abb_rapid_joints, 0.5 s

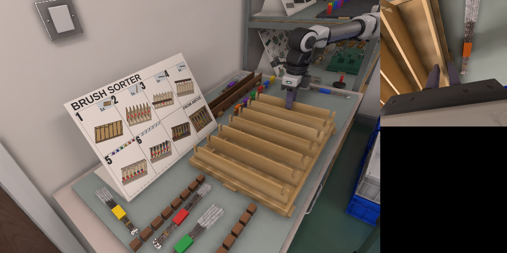R joints 84 93 -86 143 -85 90 -121, 527 -65 877, 0 0 -100, 0 -100 0, 20. Torso joints 598. Base. Camera 312 673 1308, 58 -57 -58, -75 -65 -10
MoveAbsJ [84.5,93.2,-86.4,143.0,-85.4,89.6,-121.5], vmax, fine, tool0;
g_MoveTo 20.1;
Set_torso [597.8];
Set_base [0.0,0.0,0.0];

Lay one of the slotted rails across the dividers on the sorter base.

MoveAbsJ [84.4,94.9,-81.5,142.3,-80.4,91.2,-121.8], vmax, fine, tool0;
